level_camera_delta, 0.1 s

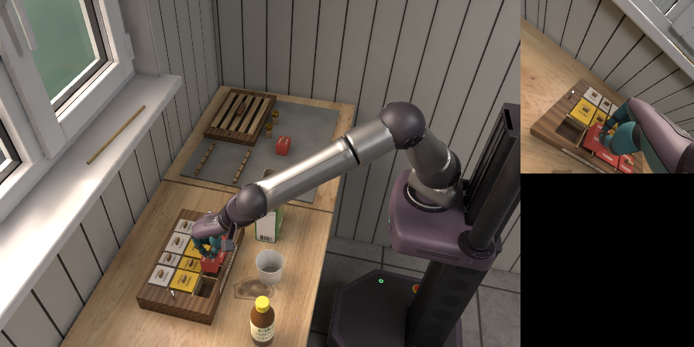R -135 920 673, -1 100 0, -97 -1 26, 0, tips 15 38 124, 16 54 126, 6 45 63, -10 43 56, -22 42 51. Base. Camera 1052, 0 69 72, 100 1 0

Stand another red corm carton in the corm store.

R502502500501503501500t501511496i502488495m500500500r500500500l501500501
